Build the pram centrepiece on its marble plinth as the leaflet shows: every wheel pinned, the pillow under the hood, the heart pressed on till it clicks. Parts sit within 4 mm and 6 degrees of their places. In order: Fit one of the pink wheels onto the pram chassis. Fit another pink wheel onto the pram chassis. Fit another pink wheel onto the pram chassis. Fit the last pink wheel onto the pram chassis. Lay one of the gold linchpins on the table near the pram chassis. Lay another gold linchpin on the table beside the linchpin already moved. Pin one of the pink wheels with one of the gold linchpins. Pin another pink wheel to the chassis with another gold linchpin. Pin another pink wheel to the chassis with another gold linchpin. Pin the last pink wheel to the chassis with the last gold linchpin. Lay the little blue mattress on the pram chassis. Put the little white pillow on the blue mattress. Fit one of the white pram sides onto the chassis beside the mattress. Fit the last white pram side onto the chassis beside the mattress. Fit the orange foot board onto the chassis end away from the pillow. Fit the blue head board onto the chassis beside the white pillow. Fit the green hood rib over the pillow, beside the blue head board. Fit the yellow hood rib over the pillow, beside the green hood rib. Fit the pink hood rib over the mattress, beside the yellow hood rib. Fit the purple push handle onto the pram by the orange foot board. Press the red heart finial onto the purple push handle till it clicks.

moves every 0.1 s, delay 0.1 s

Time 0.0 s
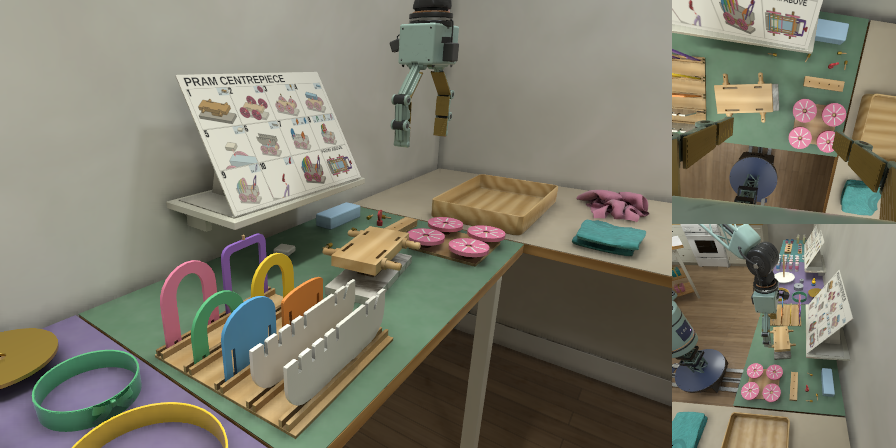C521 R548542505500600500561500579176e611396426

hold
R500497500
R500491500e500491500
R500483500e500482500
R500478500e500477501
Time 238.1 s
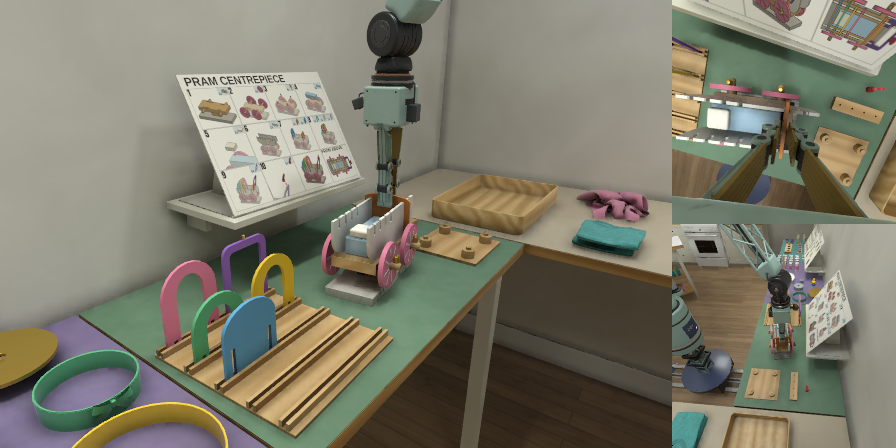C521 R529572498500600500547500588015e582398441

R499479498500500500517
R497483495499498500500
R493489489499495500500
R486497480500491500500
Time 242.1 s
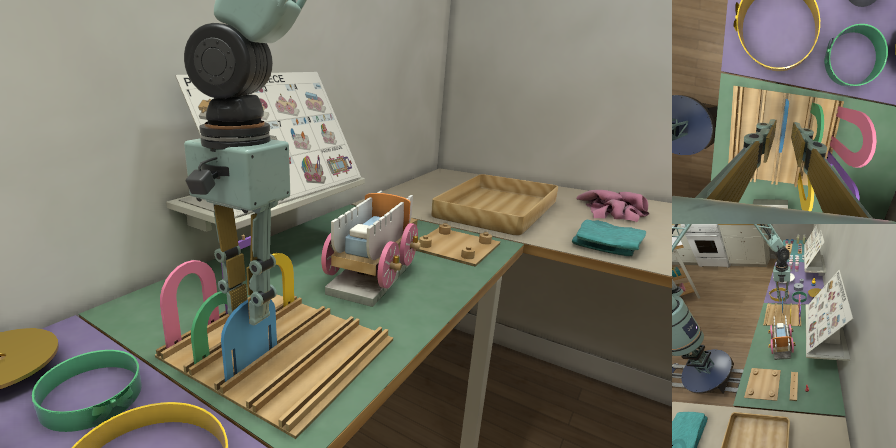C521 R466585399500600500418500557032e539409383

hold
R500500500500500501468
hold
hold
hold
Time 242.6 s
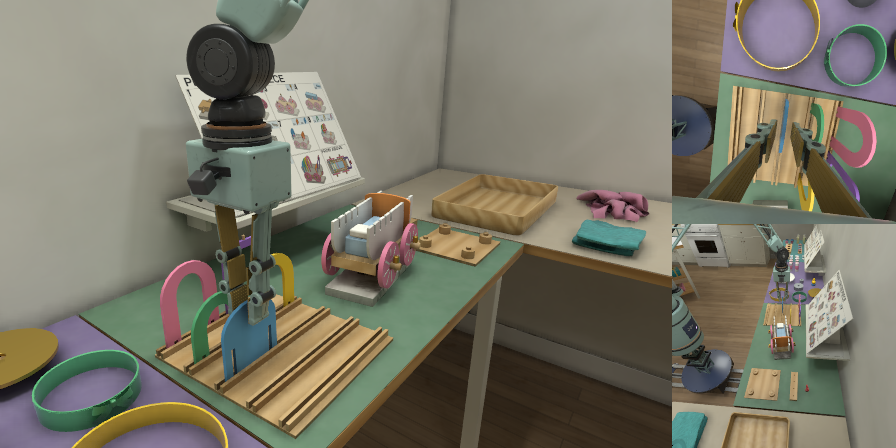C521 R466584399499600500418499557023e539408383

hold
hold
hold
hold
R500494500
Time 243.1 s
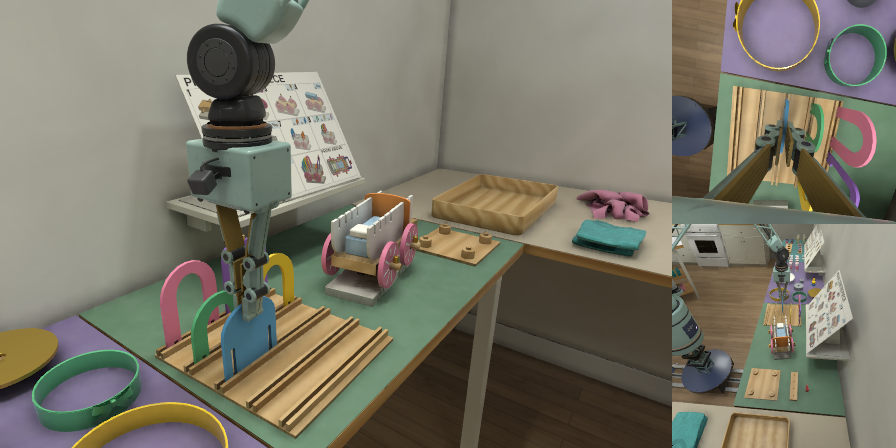C521 R466585399499600500418499557005e539408383

R500488501
R501482502500501500500
R502481504500503500500
R507482510500507499500
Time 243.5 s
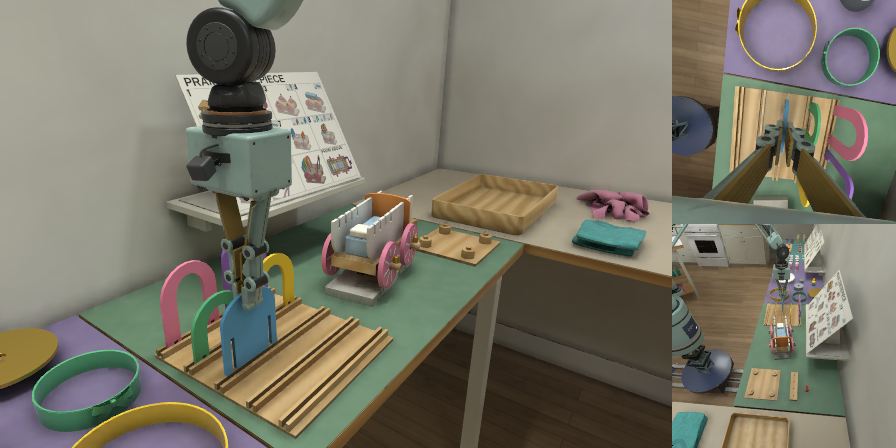C521 R466580400499600500418499558005e542406382

R511483518500512499500
R517480528499518499500
R522475535499523500500
R525472540500526500500
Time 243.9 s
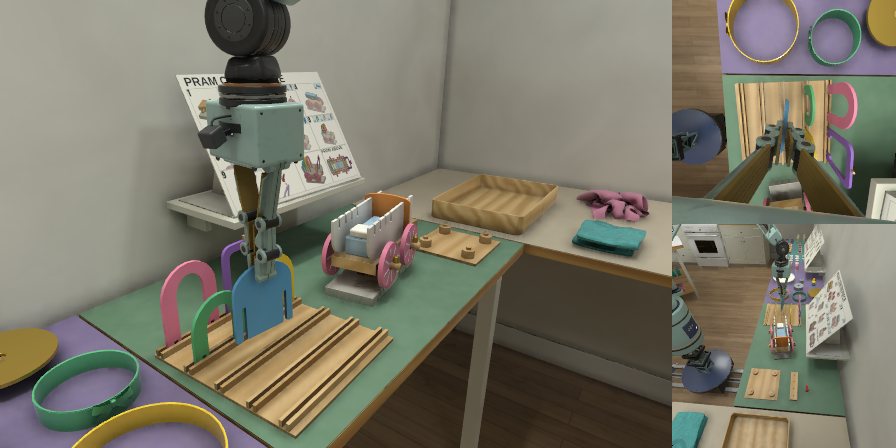C521 R472571409499600500433500574005e548400386

R525471541500527499500
R525471542500527498500
R525471542500527498500
R525471541501527498500
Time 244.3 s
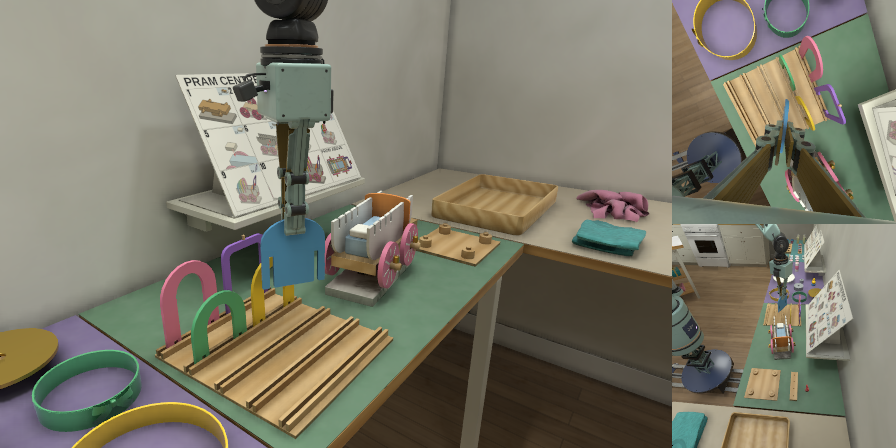C521 R483559426498600499467500594005e560391395

R526472541501527498500
R526472542501527498500
R526474541501526498500
R527477539500526498500
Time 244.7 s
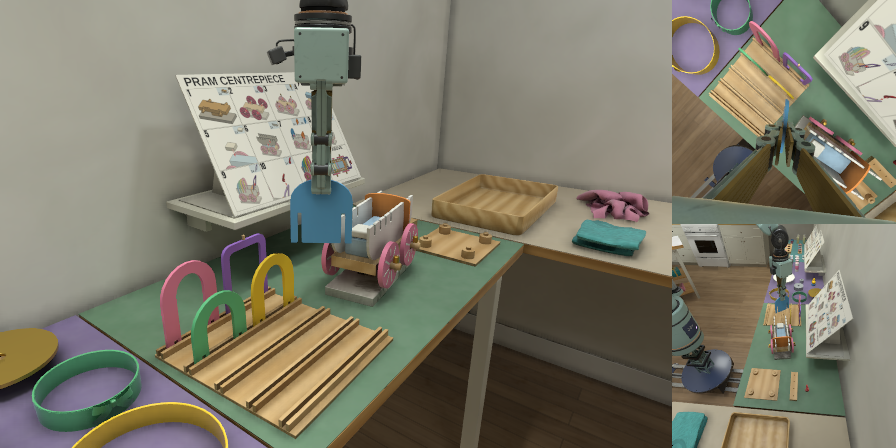C521 R494547443498600499506501600005e572384402

R527482536501524498500
R524487530501520499500
R520491522501516499500
R514499516501512498500
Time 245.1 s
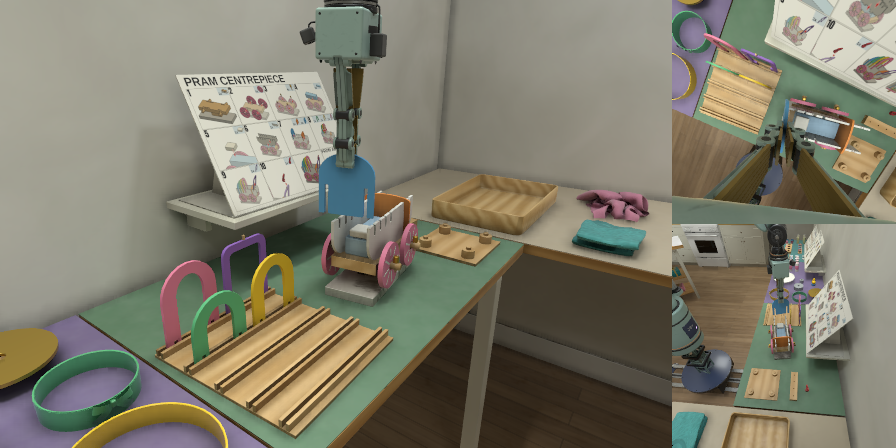C521 R504540456499600499535501594005e581380407

R509506510501508498500
R504510505
R502510502
R500507500500500500500
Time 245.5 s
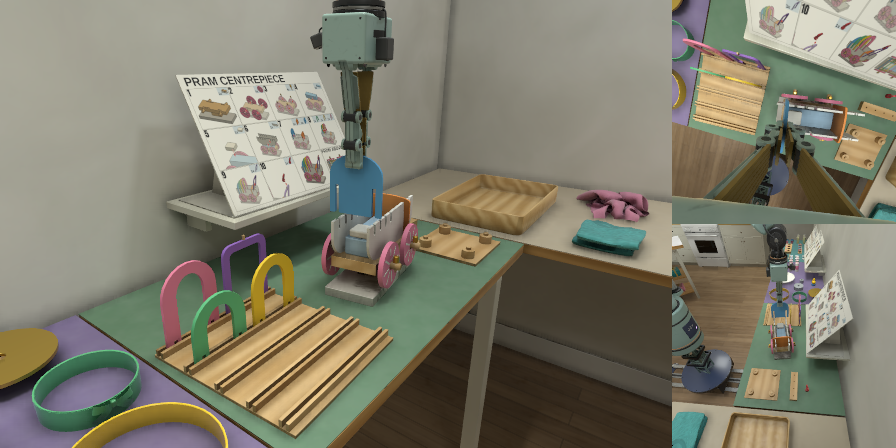C521 R509542461500600500547500588005e582380410

R500503500
hold
hold
hold
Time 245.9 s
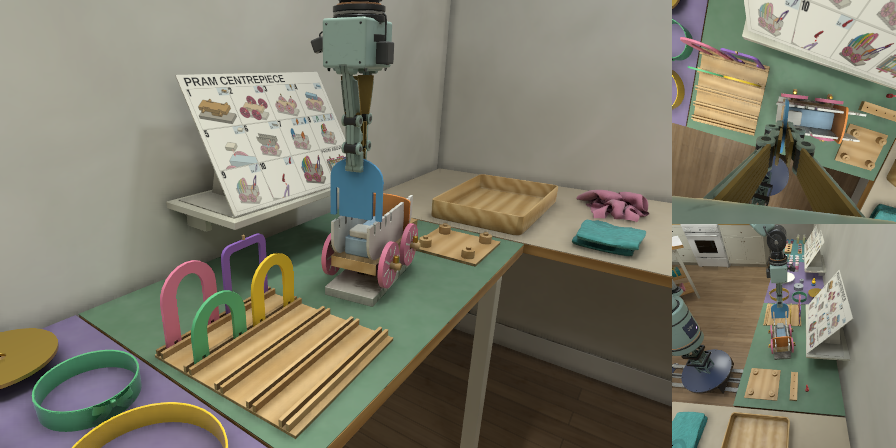C521 R509543461500600500547500588005e582381411

hold
R500501499501500500500
R500503498
R500504499501500500500
R500505500
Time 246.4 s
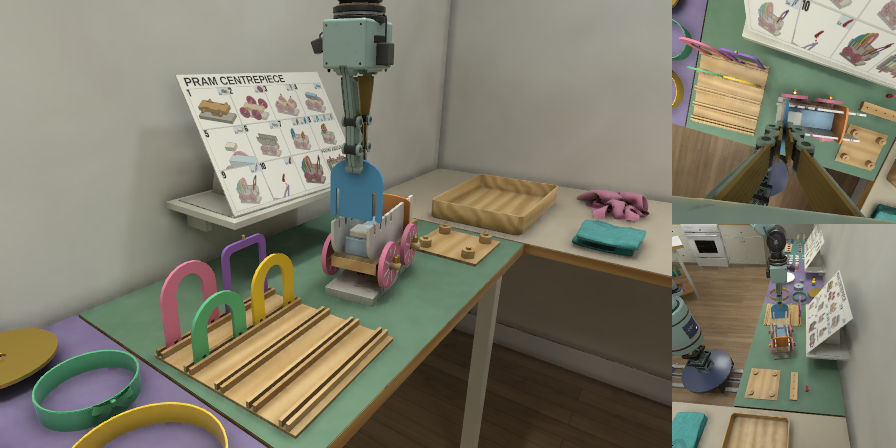C521 R509544461500600500547500588005e582381410

R500505500
R500505500
R500505500
R500505500
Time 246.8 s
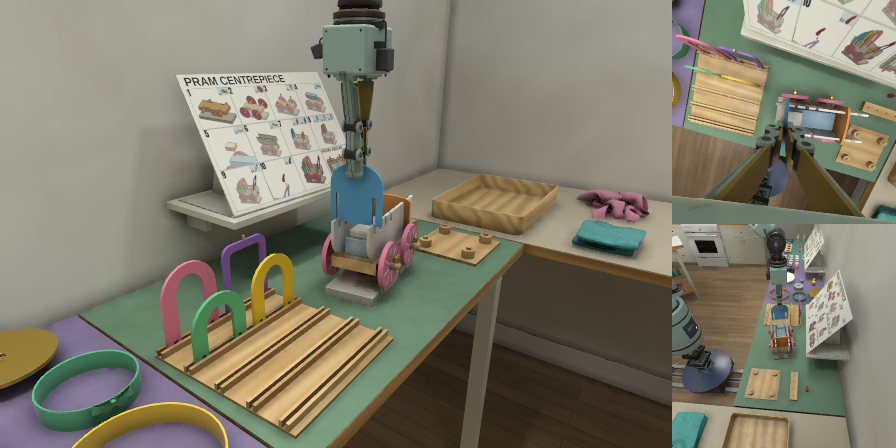C521 R509546460500600501547499588005e581382411

R500505500
R500505500
R500506500
R500506500
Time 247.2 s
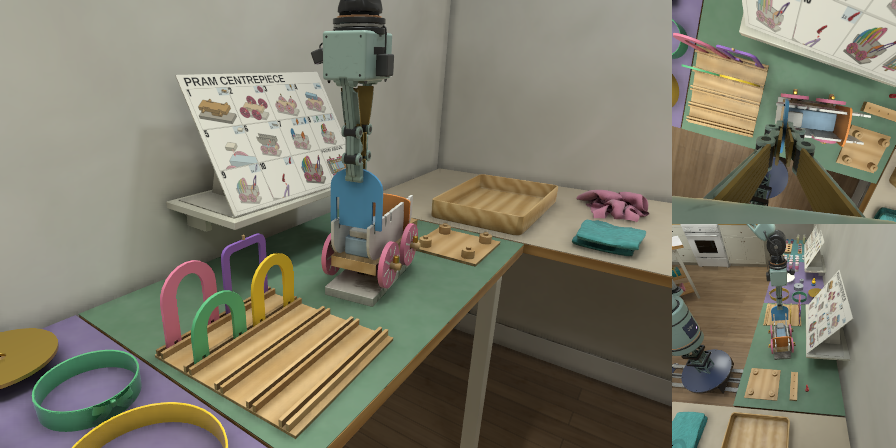C521 R509548461500600501547499588005e580383411

R500505500
R500505500
R500505500
R500506500
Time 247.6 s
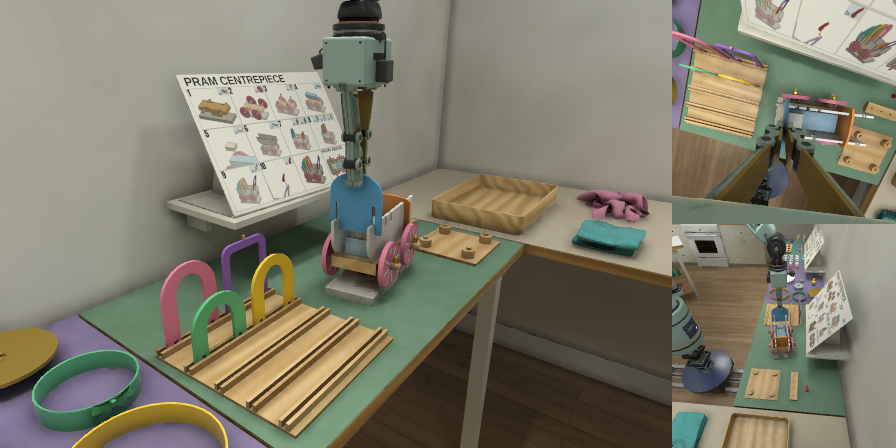C521 R509550461500600501547499588005e579384412

R500506500
R500506500
R500505500
R501505500
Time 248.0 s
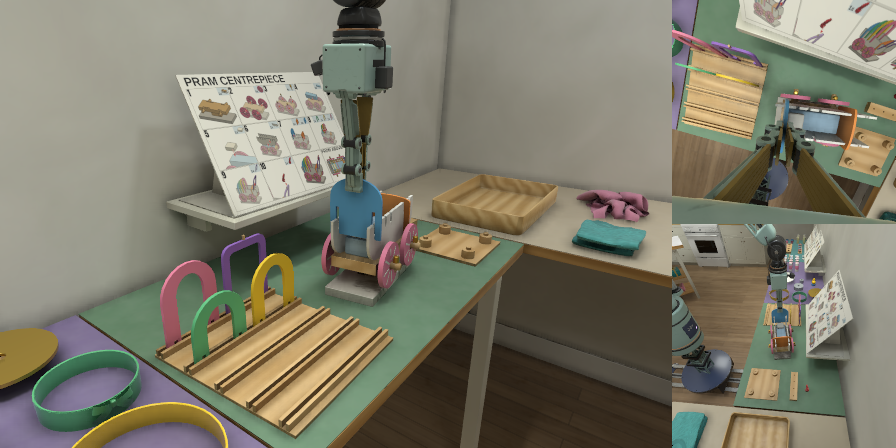C521 R509553461500600501547499588005e577385413

R500505500
R500505500
R500505500
R500505500
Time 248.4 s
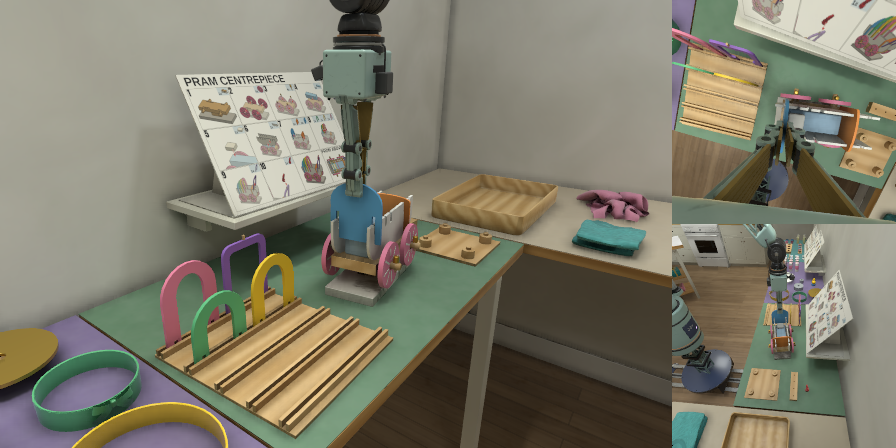C521 R509555461500600501547499588005e576386414

R500505500
R500505500
R500506500
R500506500
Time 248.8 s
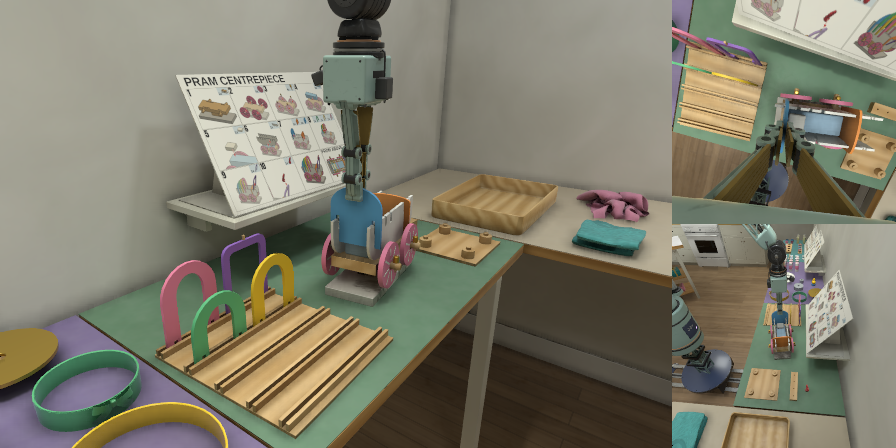C521 R509557461500600501547499588005e575387414

R500506500
R500505500
R500505500
R500505500
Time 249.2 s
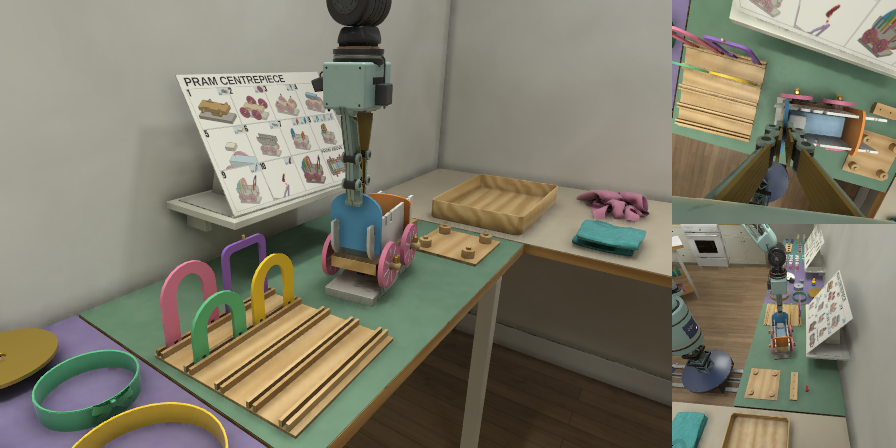C521 R509560461500600501547499588005e574388415

R500505500
R500505500
R500505500
R500505500
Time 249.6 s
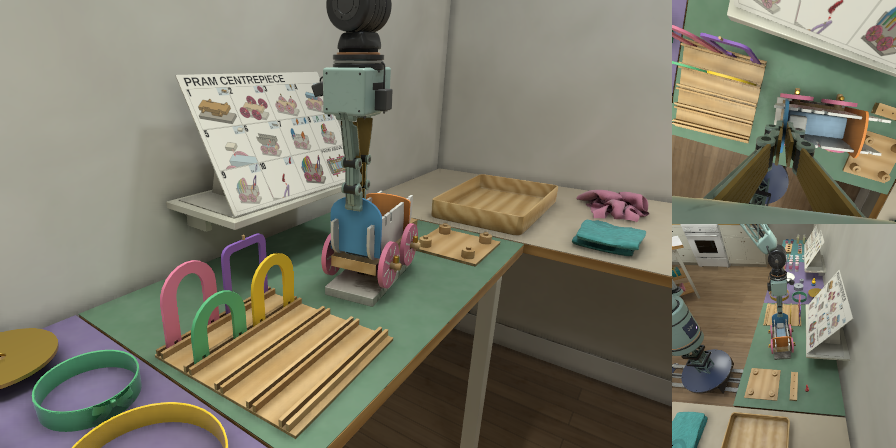C521 R509562461500600501547499588005e573389416

R500505500
R500505500
R500504500
hold
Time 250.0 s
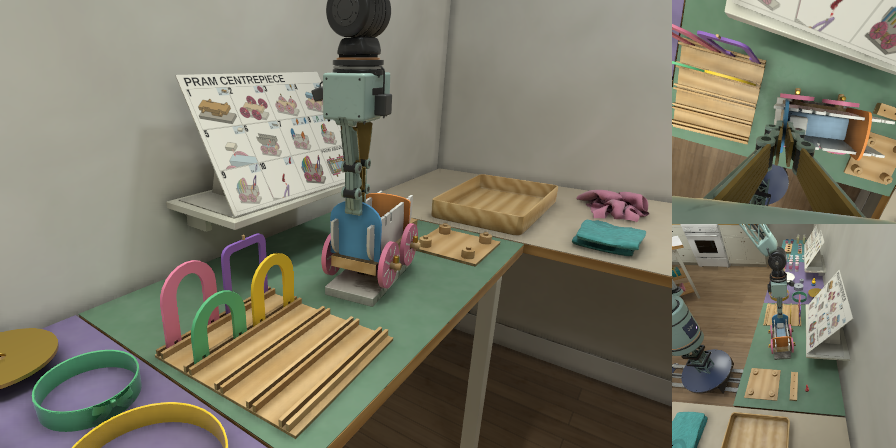C521 R509564461500600501547499588005e572390416

hold
R500500500
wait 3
R500500500500500500514
R500500500500500500509
hold
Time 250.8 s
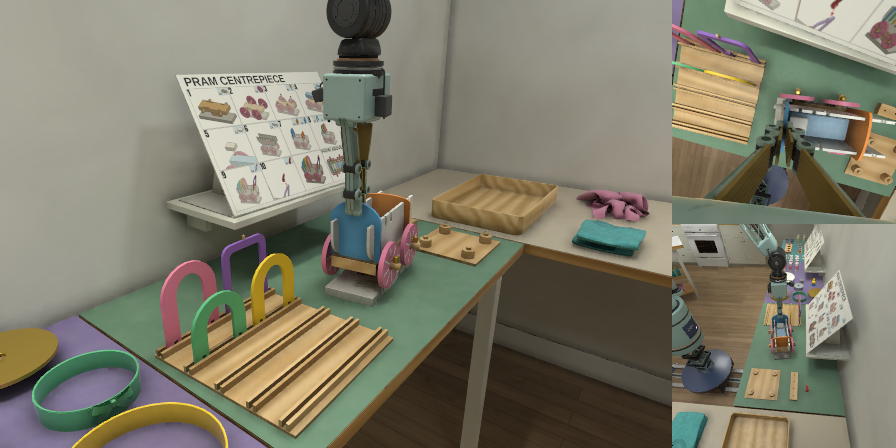C521 R509565461500600501547499588005e572390416

hold
hold
hold
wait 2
R500494500
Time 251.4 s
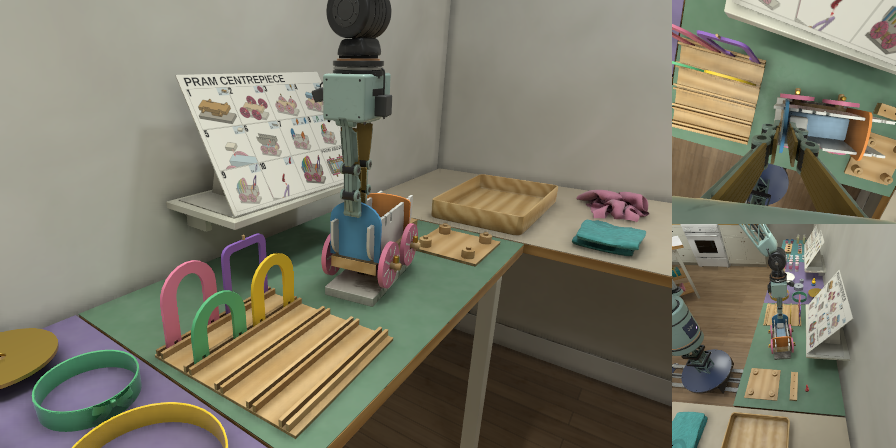C521 R509565461500600501547499588015e572390416

R500487500
R500479500
R499478499500499500500
R494483496500496500500
